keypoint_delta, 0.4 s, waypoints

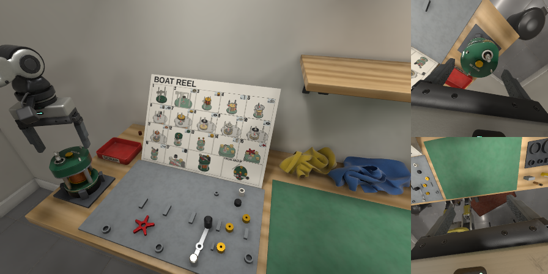R 396 119 159, 0 100 0, 97 0 -23, 110. L -369 320 411, 0 100 1, -99 0 -16, 100. Base. Head 13 36. Camera 481, 0 58 81, 100 0 0

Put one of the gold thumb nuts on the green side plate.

R500500500 L564471485549500480451500520 B500500500
